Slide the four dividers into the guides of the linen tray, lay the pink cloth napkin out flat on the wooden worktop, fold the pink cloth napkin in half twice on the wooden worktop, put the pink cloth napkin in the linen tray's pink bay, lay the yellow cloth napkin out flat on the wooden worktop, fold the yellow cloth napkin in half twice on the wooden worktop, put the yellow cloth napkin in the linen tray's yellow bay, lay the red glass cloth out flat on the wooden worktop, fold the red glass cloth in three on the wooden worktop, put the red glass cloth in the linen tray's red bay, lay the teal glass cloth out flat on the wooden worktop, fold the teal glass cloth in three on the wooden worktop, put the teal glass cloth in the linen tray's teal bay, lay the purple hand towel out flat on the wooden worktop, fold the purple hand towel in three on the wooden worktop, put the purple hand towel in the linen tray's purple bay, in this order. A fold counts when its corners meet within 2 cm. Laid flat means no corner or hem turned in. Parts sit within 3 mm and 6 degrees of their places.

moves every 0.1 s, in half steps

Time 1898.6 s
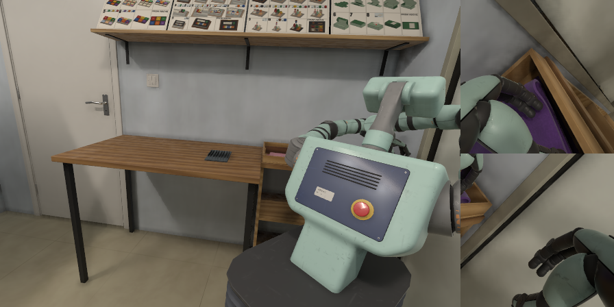C515 R675556479524597501597476506033t513517605i518562605m503563605e669503410 L693573524476597500403476497051t513492604i518429605m503429605e609533508

L498508496
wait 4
L498498496
hold
hold
L498498496
hold
hold
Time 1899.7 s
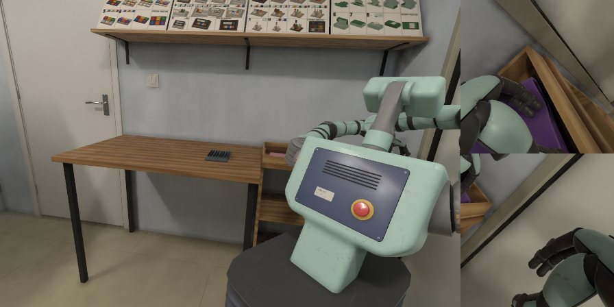C515 R675556479524597501597476506033t513517605i518562605m503563605e669503410 L693575524476597500403476497051t513492604i518429605m503429605e609533509

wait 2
L500498496
L498498496
L496498497
L494498497
L492496497
L492498497
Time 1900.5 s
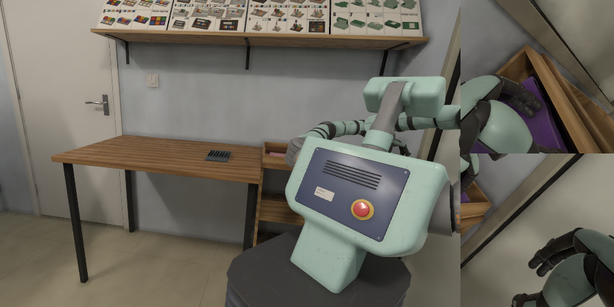C515 R675556479524597501597476506033t513517605i518562605m503563605e669503410 L692575524476597500403476497051t513492604i518429605m503429605e608533510

L494498499
L494498499
L494498497
L492496497m500501500
L492498497
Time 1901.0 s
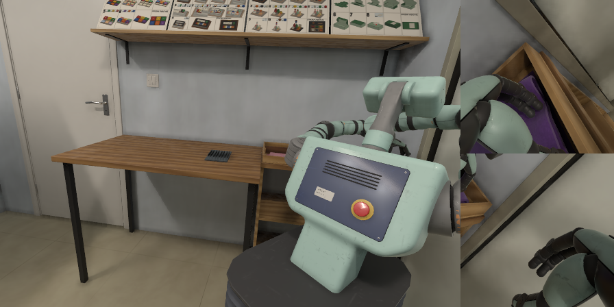C515 R675556479524597501597476506033t513517605i518562605m503563605e669503410 L690575524476597500403476497051t513492604i518429605m503428605e606533511

hold
hold
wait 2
L498492496m500502500
L498488496
L498484498
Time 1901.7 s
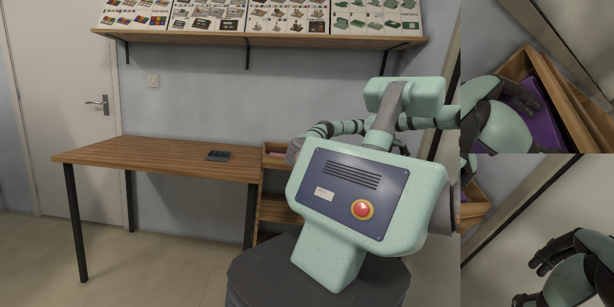C515 R675556479524597501597476506033t513517605i518562605m503563605e669503410 L690574524476597500403476497050t513492604i518429605m503429605e606533511

L500482498
L500480496m500499500
L500478496
L502476500500492496500
L506472503501486492500
